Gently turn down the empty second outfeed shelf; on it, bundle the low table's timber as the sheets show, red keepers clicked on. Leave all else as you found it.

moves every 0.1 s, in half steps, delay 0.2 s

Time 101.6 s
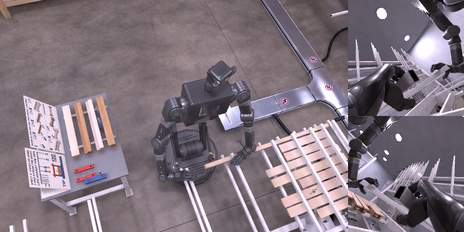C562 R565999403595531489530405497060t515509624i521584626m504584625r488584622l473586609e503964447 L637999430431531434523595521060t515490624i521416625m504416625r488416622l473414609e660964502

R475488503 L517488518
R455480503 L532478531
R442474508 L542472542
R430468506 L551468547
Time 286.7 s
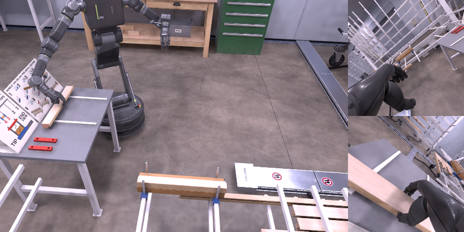C541 R296802623499600501600501494050t516514624i524579625m507579625r490541558l478541553e281721688 L483728709501594466500534594060t515491624i521416625m504416625r488415622l473413609e474727816

R499482501
R500452500
R505418497500502500500e438474525
R518392492500508500500
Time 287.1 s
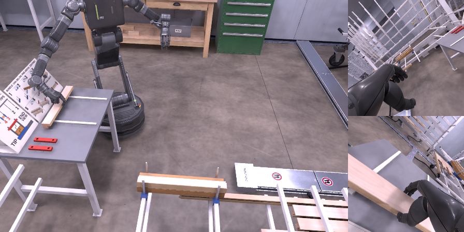C541 R296801623499600501600501494050t515514624i524579625m507579625r490542556l478542551e278720690 L483728709501594466500534594060t515491624i521416625m504416625r488415622l473413609e474727816

R534380482500516500500
R558380468499528499500
R574390459499536499500
R589404454500542497500
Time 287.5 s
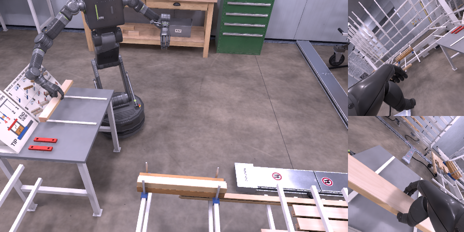C541 R299784621499600501599501489050t515514624i524579625m507579625r490542556l478542551e268715693 L482728709501594466500534594060t515491624i521416625m504416625r488415622l473413609e474727816

R596412452500548500500
R602422454500552500500
R602432457499554499500
R597442463499556499500
